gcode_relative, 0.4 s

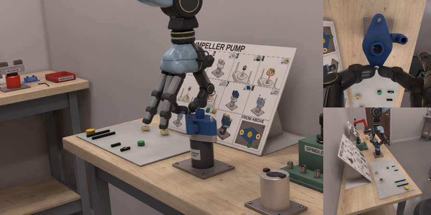R 670 -409 990, 0 0 -100, -96 -27 0, 4, tips 0 -16 158, 30 96 176, 0 12 160, -30 104 173. Base. Camera 226 -1652 1334, 28 93 -24, 95 -31 -8

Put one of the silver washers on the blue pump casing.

G91 G1 X0.0 Y0.0 Z0.0 A0.0 B0.0 C0.0 S12.4
M100 (thumb) 0.0 -5.5 0.1
M100 (index) 0.0 12.1 -6.1
M100 (middle) 0.0 6.5 0.1
M100 (ring) 0.0 7.0 -5.1
